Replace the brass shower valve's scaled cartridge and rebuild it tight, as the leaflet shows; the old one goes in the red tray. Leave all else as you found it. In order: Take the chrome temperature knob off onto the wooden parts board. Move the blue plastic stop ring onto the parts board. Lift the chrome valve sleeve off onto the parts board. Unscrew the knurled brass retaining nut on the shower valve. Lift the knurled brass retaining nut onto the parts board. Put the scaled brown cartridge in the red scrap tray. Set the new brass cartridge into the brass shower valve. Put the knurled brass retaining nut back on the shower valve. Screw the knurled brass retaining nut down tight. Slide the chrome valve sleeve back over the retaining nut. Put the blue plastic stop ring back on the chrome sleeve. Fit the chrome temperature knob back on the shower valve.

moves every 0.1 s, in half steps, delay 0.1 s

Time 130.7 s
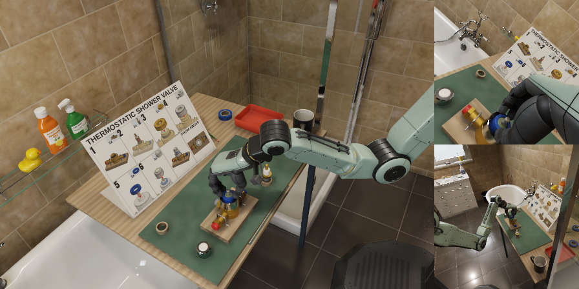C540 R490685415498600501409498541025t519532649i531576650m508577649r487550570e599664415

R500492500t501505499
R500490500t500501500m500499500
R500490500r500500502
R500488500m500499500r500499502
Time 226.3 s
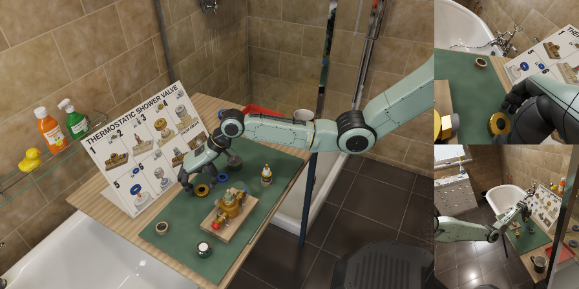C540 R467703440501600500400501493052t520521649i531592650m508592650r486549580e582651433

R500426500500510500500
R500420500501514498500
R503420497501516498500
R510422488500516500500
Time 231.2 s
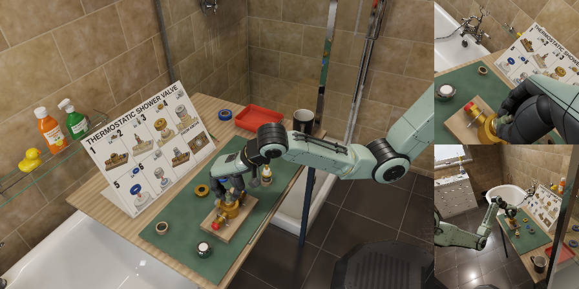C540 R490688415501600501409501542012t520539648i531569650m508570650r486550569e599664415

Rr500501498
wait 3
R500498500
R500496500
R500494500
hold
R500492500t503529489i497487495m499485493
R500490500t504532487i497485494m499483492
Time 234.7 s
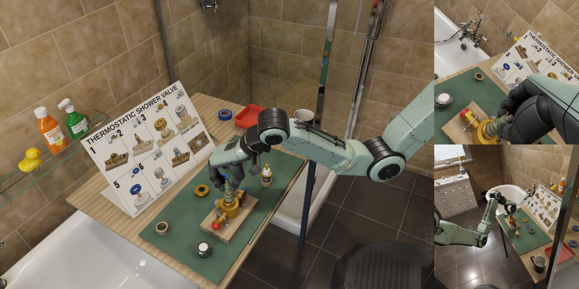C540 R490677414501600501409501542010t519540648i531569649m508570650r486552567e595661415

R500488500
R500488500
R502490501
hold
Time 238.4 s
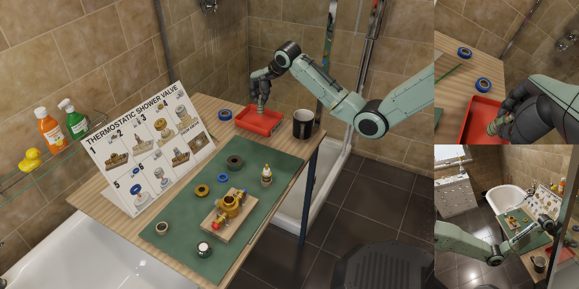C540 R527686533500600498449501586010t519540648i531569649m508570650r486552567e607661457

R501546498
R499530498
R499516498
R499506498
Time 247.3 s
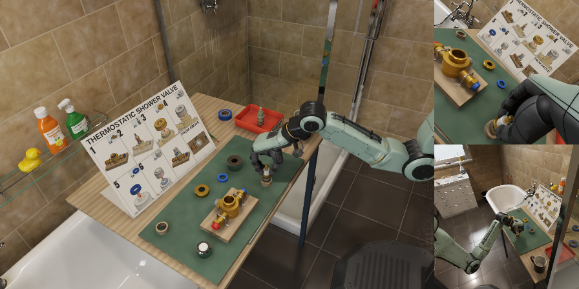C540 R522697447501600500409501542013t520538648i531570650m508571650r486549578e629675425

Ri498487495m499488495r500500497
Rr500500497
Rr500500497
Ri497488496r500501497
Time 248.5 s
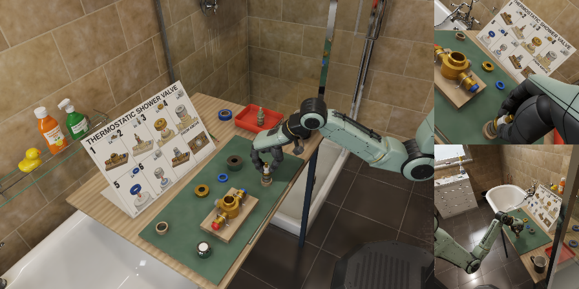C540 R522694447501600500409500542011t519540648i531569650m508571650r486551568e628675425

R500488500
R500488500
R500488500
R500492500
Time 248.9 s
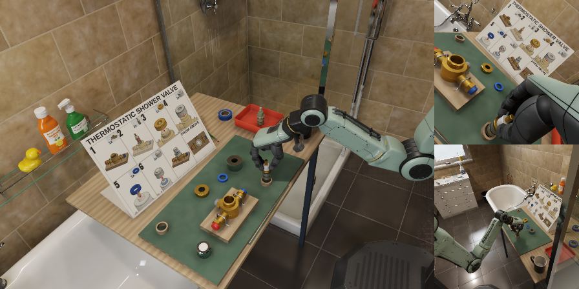C540 R522691447501600501409500542011t519540648i531569650m508571650r486551567e627675425

hold
hold
R500494500
R499488498
R497478497
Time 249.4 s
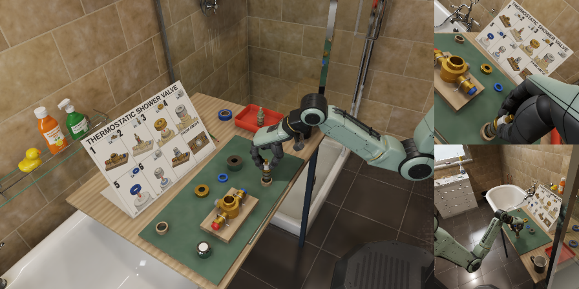C540 R522690447501600500409501542011t519540648i531569650m508571650r486551567e626674425

R497468497
R495458494
R492450491499500502500
R482446482
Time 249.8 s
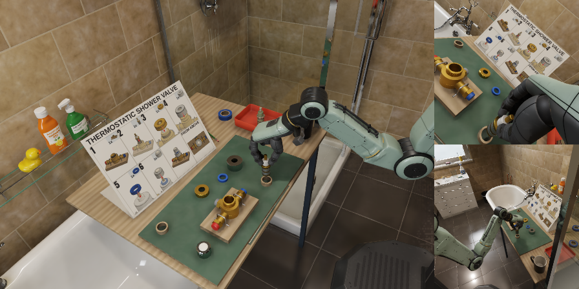C540 R521684446501600501409500542011t519540648i531569650m508571650r486551567e622673426

R473448471
R464464460500500500500
R457480452
R454490451
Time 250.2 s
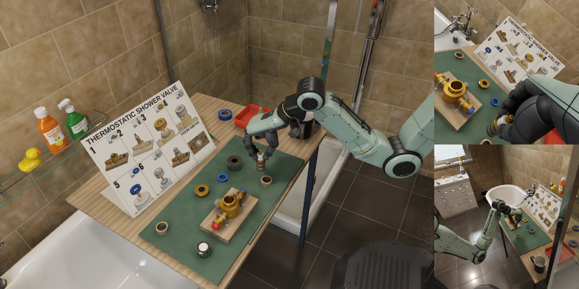C540 R515674440500600500409499542011t519540648i531569650m508571650r486551567e613670425

R454496451499500502500
R454498451
R454498449
R454498449501500502500
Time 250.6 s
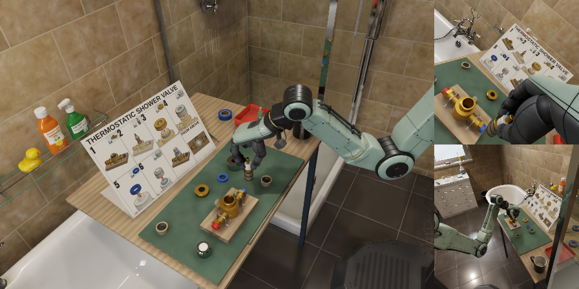C540 R505673429499600500409499542011t519540648i531569650m508571650r486551567e605667421

R454498451
R460502457
R469504464499498504500
R474508474
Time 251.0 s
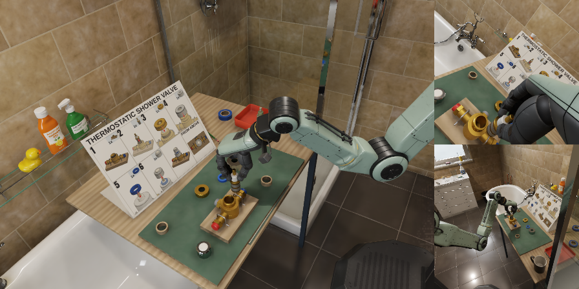C540 R495673419499600501409498542011t519540648i531569650m508571650r486551567e598663416

R484512483
R492512491
R497508497
R500504500
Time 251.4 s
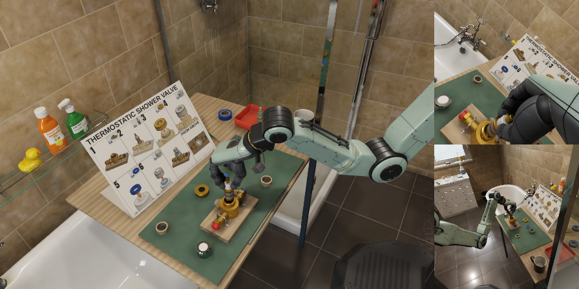C540 R491675414497600501409497541011t519540648i531569650m508571650r486551567e596662415

hold
hold
hold
R499500502
R498502501
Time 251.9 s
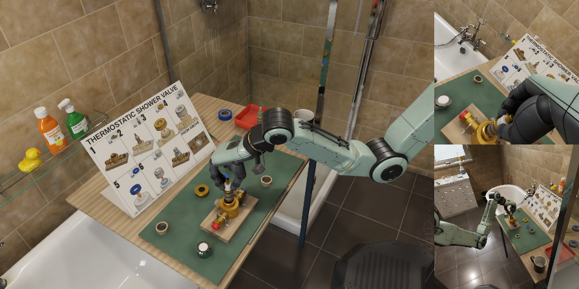C540 R491676414497600501409497541011t519540648i531569650m508571650r486551567e597663415

hold
R500502500
R502504501
R502506501
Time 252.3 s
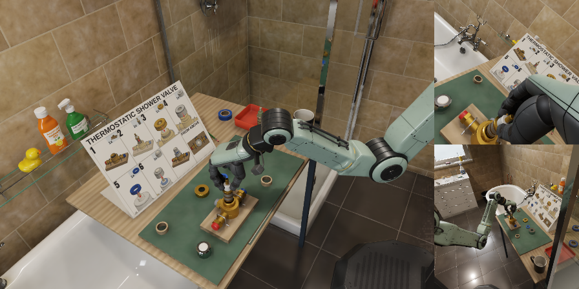C540 R490677415497600501409497541011t519540648i531569650m508571650r486551567e597663415

R500506500
R500506500
R500506500
R500506500
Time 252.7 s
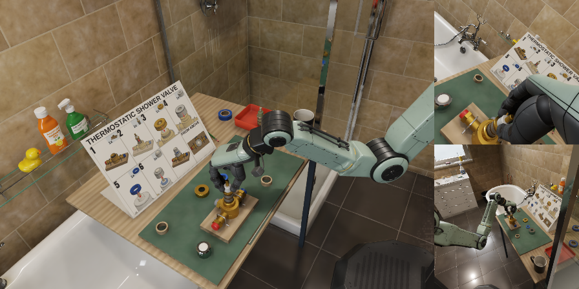C540 R490678415497600501409497541011t519540648i531569650m508571650r486551567e597663415

R500504500
R500506500
R500506500
R500506500
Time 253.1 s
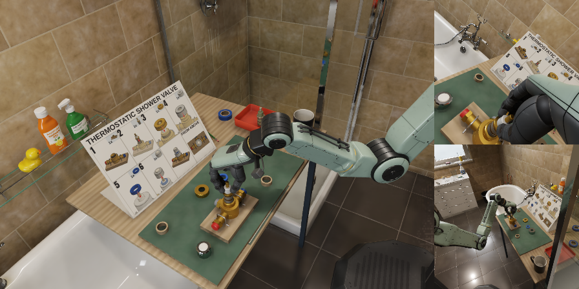C540 R490680415497600501409497541011t519540648i531569650m508571650r486551567e598663415

R500506500
R502508501
R502508501
R500508500
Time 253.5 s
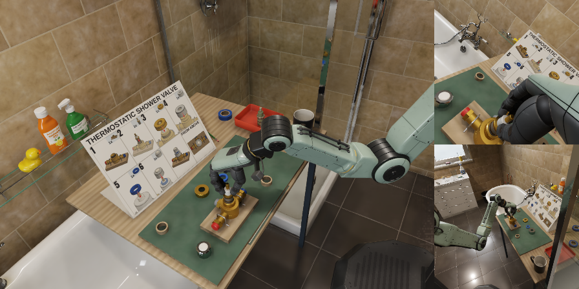C540 R490682415497600501409497541011t519540648i531569650m508571650r486551567e599664415

R500508500
R500508500
R500508500
R502508501t501523492i498487495
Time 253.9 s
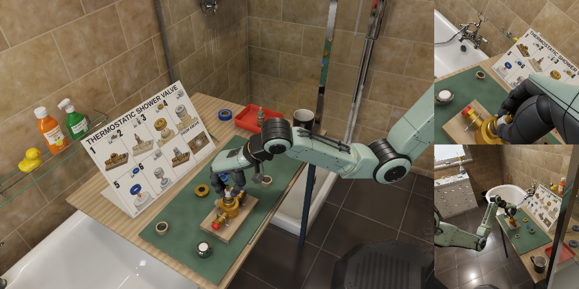C540 R490684414497600501409497541011t519540648i531569650m508571650r486551567e599664415

R500510500
R500512500
R500512500
R500510500
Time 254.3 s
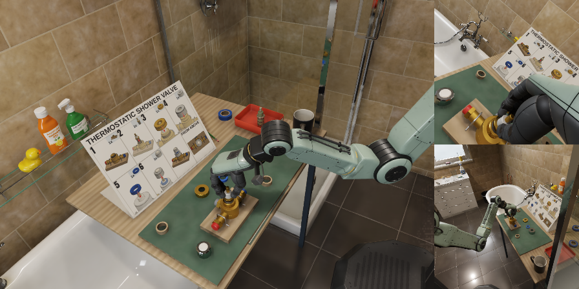C540 R490685414497600501409497541011t519540648i531569650m508571650r486551567e600664415

hold
hold
hold
R500508500
R500510500
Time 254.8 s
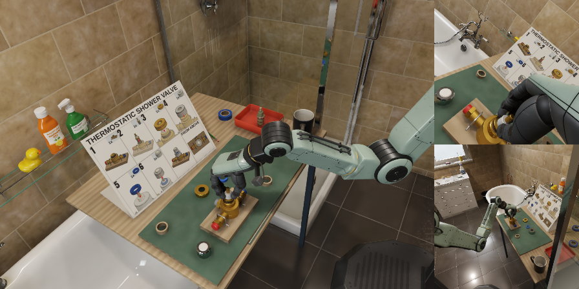C540 R490686414497600501409497541011t519540648i531569650m508571650r486551567e600665415

hold
R499512502
R500514500
R502514501
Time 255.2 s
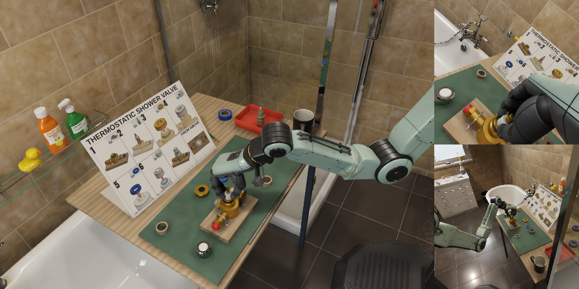C540 R490686414497600501409497541011t519540648i531569650m508571650r486551567e600665415

R500514500
R500512500
R500510500
R500510500
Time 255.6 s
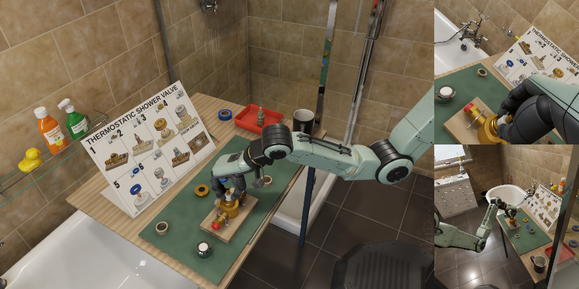C540 R490688414497600501409497541011t519540648i531569650m508571650r486551567e601665415

R500510500t503523492
R500510500
R500512500
hold
R500514500
hold
R500516500
hold
R500518500
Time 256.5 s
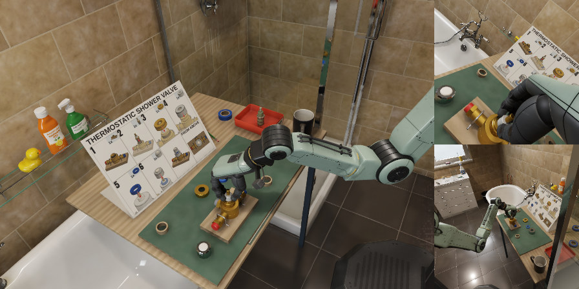C540 R490688414496600501409496541011t519540648i531569650m508571649r486551567e601665415

hold
R499520502
hold
hold
R500522500
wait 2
R499518502
R499516502
R500512500
R500510500
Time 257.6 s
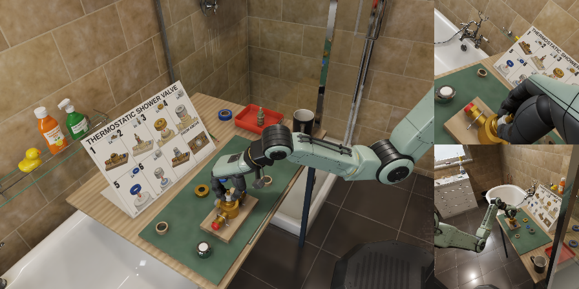C540 R490688414496600501409496541011t519540648i531569650m508571649r486551567e601665415

R500508500
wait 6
R499504502
R499502502
R499500502
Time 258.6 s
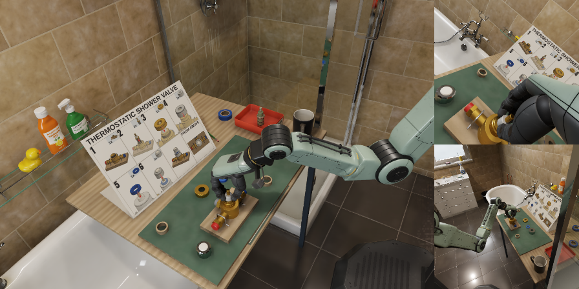C540 R490688414497600501409497541011t519540648i531569650m508571649r486551567e601665415

R500498500
R500496500
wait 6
Rt501512496i498494498m500494497
Rt500501500i500499500m500499500
Rt500499500i500501500m500501500
hold
Rt500500499i500501500m500501500
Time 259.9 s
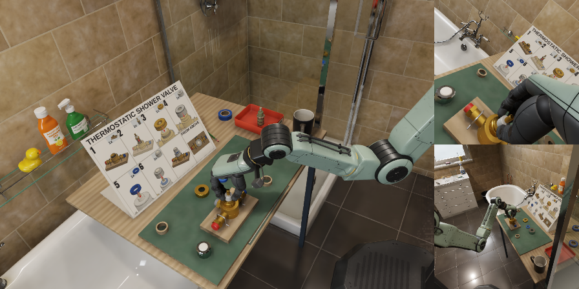C540 R490688414497600501409497541015t519537649i532570650m508572650r486551567e601665415

Ri500501500m500501500
Rt500496500i500505500m500505500r500500501
Rt500492500i500511499m500509499r500498506
Rt501493501i499509500m500507500
Rt501497500i499505500r500499506
Rt501501500r500499507
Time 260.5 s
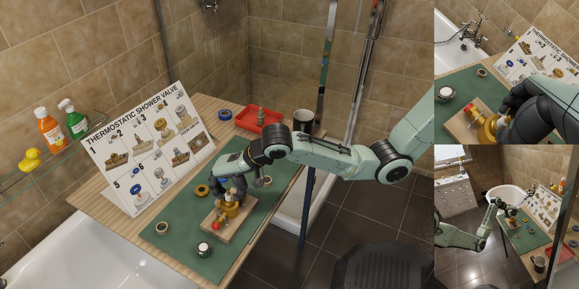C540 R490687414497600501409497541031t519531648i531580650m508581649r486549572e601665415

hold
Rr500499504
hold
Rr500500501
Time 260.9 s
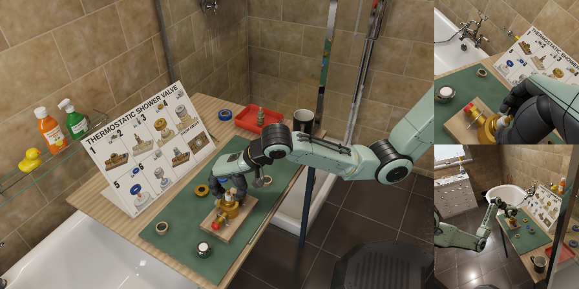C540 R490687414497600501409497541031t520532648i531581650m508581650r486548579e601665415

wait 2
R500492500t500496500i500504500m501504500
R500482500t500492500i500508500m501507500
R500468500t500489500i500510500m500510500
R498456501t500491500i500509500m500509500
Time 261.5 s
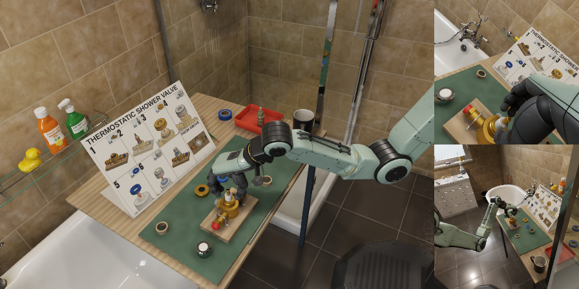C540 R490685414497600501409497541041t520526648i531587650m508586650r486548580e600665415

R491446510501494498500
R482444520501486498500
R467464536500478500500
R455488549500474500500
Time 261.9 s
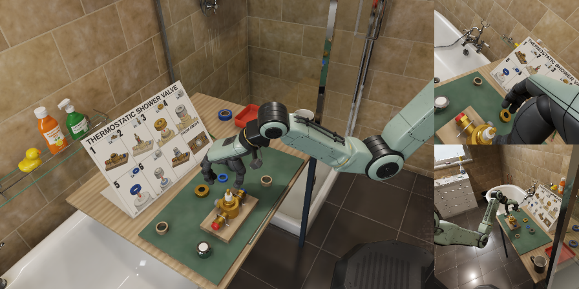C540 R487673417497600501406497534055t519519648i531593650m508594650r486548580e594661416

R451502555501472498500
R450506557501472498500
R449504556500472500500
R451506555499472502500
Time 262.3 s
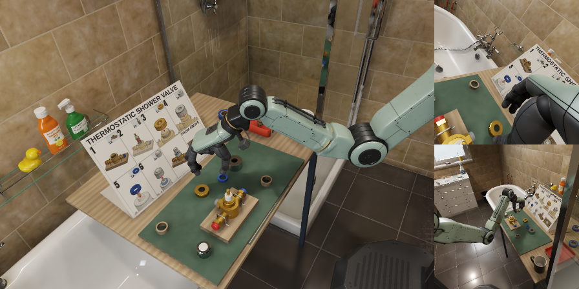C540 R476674429499600501401499513056t520519648i531594650m508594650r486548580e586656424

R457518550499472502500
R463534543500472500500
R476554526500472500500
R491568510499472502500
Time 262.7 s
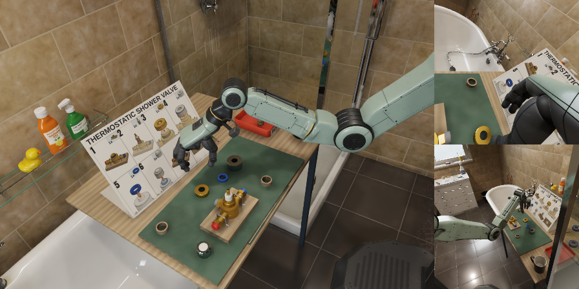C540 R467679439500600501400500491056t520519648i531594650m508594650r486548580e579649432

R499574502499472502500
R500574500500474500500
R500576500500474500500
R500572500500472500500
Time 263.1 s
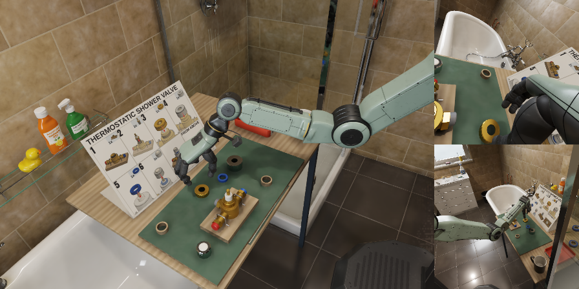C540 R467695440500600501405500470056t520519648i531594650m508594650r486548580e579648436

R502560501500476500500
R502546501500484500500
R502530501500492500500
R500516500
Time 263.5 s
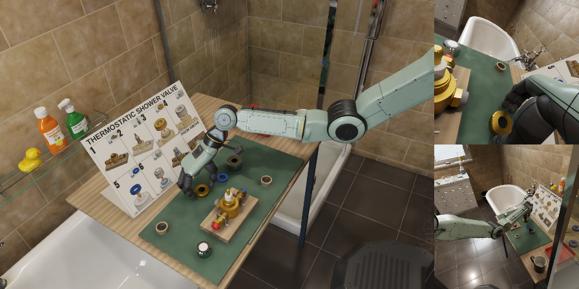C540 R467707440501600501410501456056t520519648i531594650m508594650r486548580e577645438

R500508500
hold
hold
hold
R502502499t500503500i500497500m500496500
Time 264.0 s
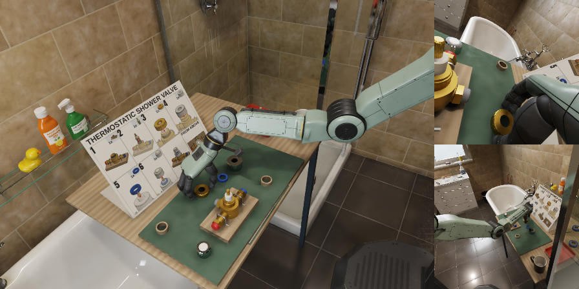C540 R467708440501600501411501455056t520519648i531594650m508594650r486548580e576645438

Ri500499500m500498499
R500502500t500508500i500496500m500496499r500500498
Rt501514498i499494499m500494498r500500496
Rt501516498i499492499m500493499
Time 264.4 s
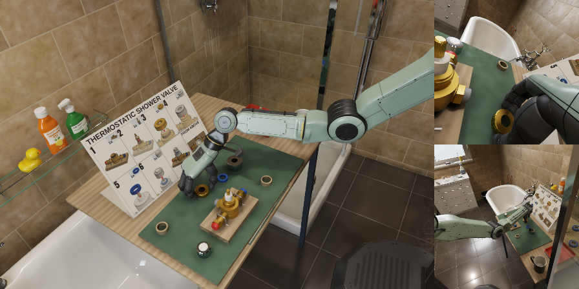C540 R467709439500600501410501455050t520523648i531592650m508591649r486548579e576645438

Rt500505499i500497500m500497500r500500496
Rt500502500i500497500r500500497
Rt500508499i500494500m500494499r500500497
Rt501513498i499493499m500492499r500501497
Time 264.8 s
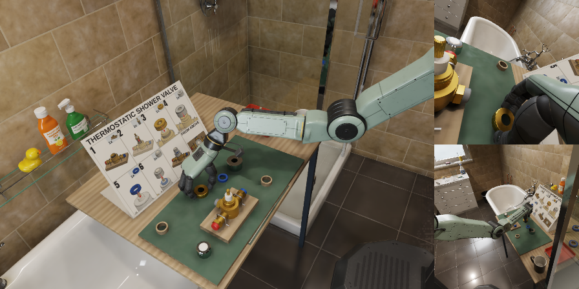C540 R467709440500600501410501455044t520527648i531589650m508589649r486548574e576645438

R500502500500498500500t501514497m500493498r500501497
Rt501516497i499491499m499491498r500501497
Rr500501497
hold
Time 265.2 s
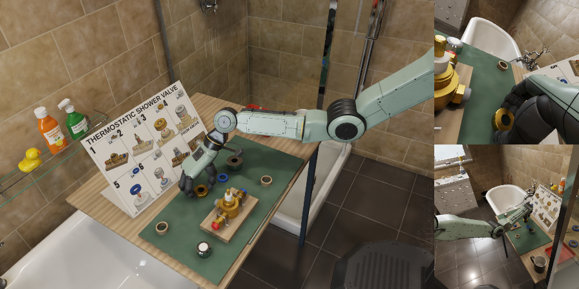C540 R467709440500600501411501455042t520527648i530588650m508588649r486550570e576645438

R502500501t500516497m500492498r500501498
R502498501
R500494500
R500486500
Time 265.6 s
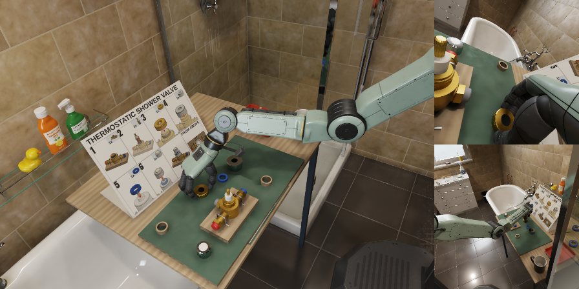C540 R467709440500600501411501455042t520527649i530588650m508588650r486551568e576645438

R500478500
R500476500
R500478500
R498482499
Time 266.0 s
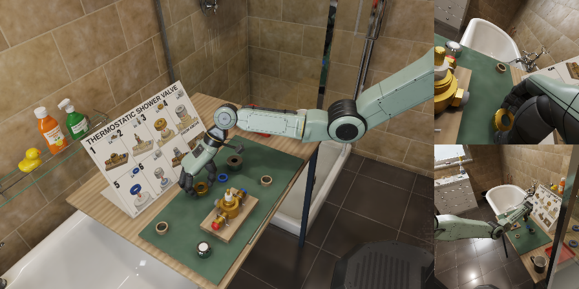C540 R467705440500600501411501455042t519527649i531588650m508588650r486551568e577645438

R498488499
hold
R500496500
hold
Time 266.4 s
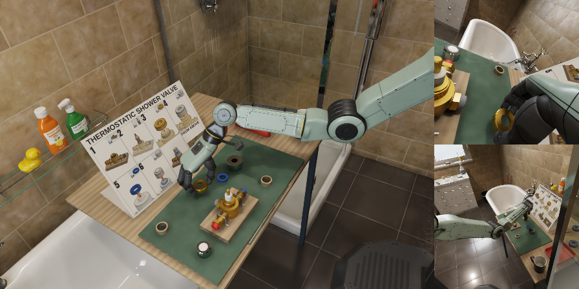C540 R467702439500600501411501455042t519527649i531588650m508588650r486551568e576645438

hold
R500496500500498500500
R500490500500492500500
R500480500500486500500
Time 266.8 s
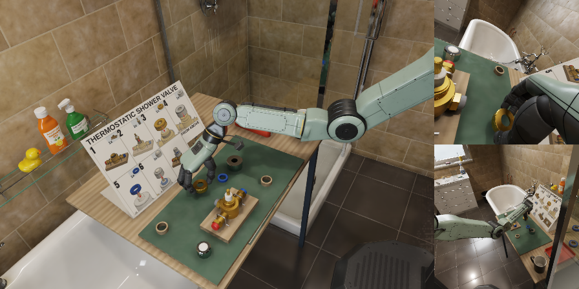C540 R467702439500600501411501454042t519527649i531588650m508588650r486551568e576645438

R502474501500482500500
R500466500500478500500
R500458500498474499500
R500452500498472499500
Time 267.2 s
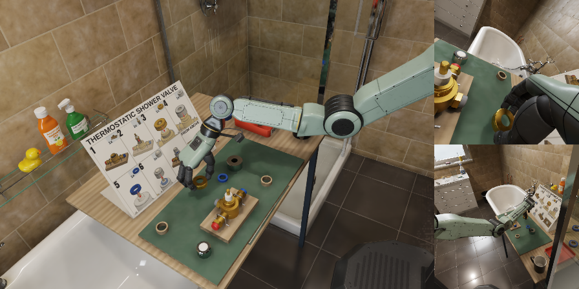C540 R467696439500600501418501442042t519527649i531588650m508588650r486551568e573641440

R500446500500472500500
R500444500501474498500
R500444500499474498500
R502446499498472499500
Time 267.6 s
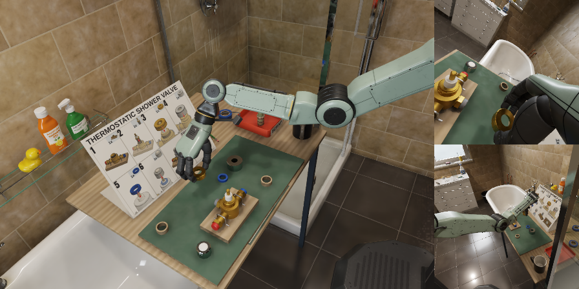C540 R467685439500600501432501427042t519527649i531588650m508588650r486551568e568634443

R506448495500472500500
R515460484501472498500
R527476472501474498500
R535490464500474500500
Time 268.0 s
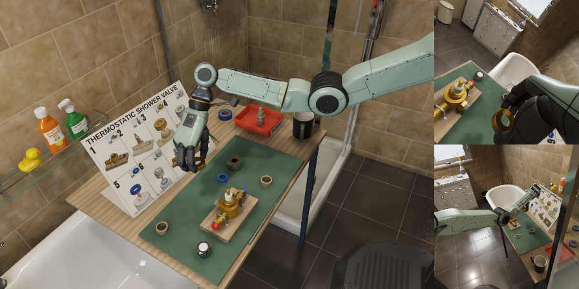C540 R469674437500600501450501414042t519527649i531588650m508588650r486551568e563626445

R538496461498472499500
R539500459499472498500
R536502460501472498500
R536502460501472498500
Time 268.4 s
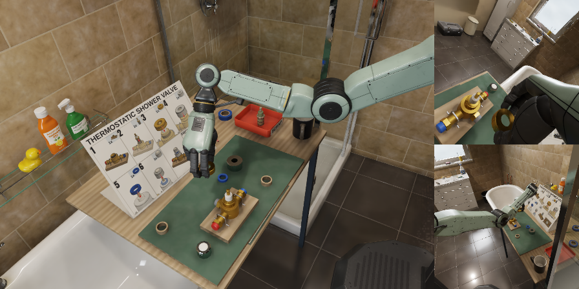C540 R477673429499600501469501405042t519527649i531588650m508588650r486551568e565630441

R537500459499474498500
R537500459499474498500
R536504460501472498500
R531514465500472500500
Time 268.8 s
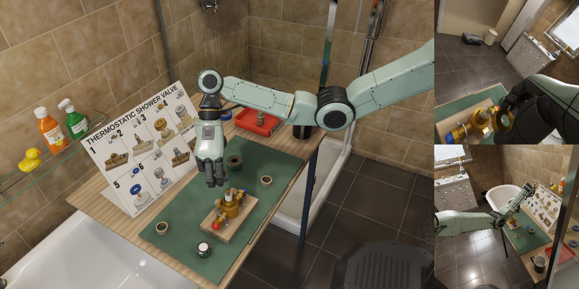C540 R485673420499600501489501401042t519527649i531588650m508588650r486551568e566633437

R525528472498472499500
R515536484499472498500
R506536495501474498500
R500532500500478500500
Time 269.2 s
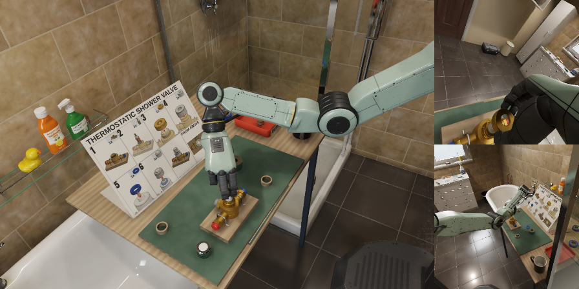C540 R491678414499600501512501401042t519527649i531588650m508588650r486551568e566634433

R498524501500482500500
R500514500500488500500
R500506500500494500500
hold
